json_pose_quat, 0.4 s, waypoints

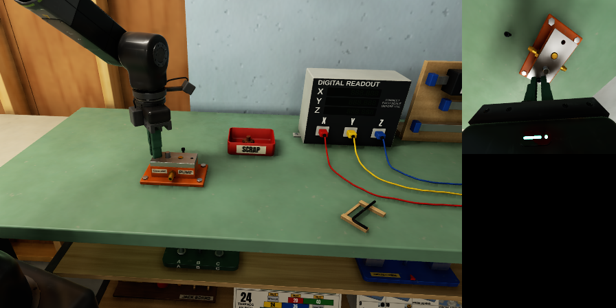R 455 -74 67, -1 1 -100, -61 -79 -1, 8. Camera -69 -455 415, 82 30 -49, 35 -94 2
{"arm": {"position": [0.455, -0.074, 0.067], "rotation": [0.005, -0.947, 0.320, 0.005], "gripper": 0.008}}

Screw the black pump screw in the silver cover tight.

{"arm": {"position": [0.455, -0.074, 0.068], "rotation": [0.006, -0.796, 0.605, 0.004], "gripper": 0.007}}
